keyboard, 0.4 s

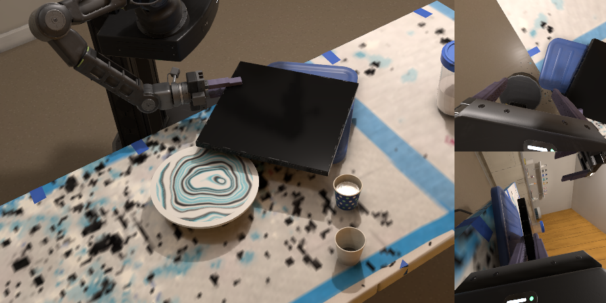R -67 1197 1431, 99 3 16, 3 -100 0, 18. L 127 1012 1680, 0 100 0, -23 0 -97, 110. Camera 1298, -6 71 70, 100 8 0

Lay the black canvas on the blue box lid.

R> d30 f19 w61 i1 q12 j1 x17 L> d1
